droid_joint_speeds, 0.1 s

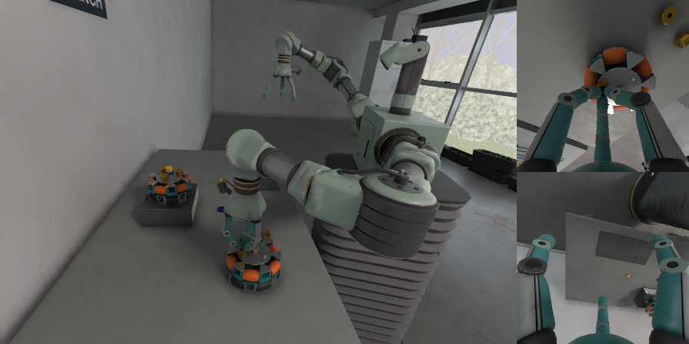R joints 142 53 -118 80 -119 142 59, 449 -411 365, 0 0 -100, 0 100 0, 142, tips 0 -82 147, 71 41 147, -71 41 147. L joints 102 71 -99 112 -122 110 -91, 417 396 107, 0 0 -100, -10 -100 0, 6, tips 0 11 147, 8 -7 147, -9 -6 147. Torso joints 339. Base. Camera 314 865 513, 15 -90 -41, -98 -20 7

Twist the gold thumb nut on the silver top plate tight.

[0.00, 0.00, 0.00, 0.00, 0.00, 0.00, 0.00, 0.00, 0.000, 0.000, 0.000, 0.000, 0.000, 0.000, 0.000, 0.000, 0.000, 0.33, -0.02, -0.42, -0.01, 0.20, -0.22, -2.13, 0.93, 0.000, 0.000, 0.000, 0.000, 0.000, 0.000, 0.000, 0.000, 0.000, 0.001, 0.000, 0.000, 0.00]
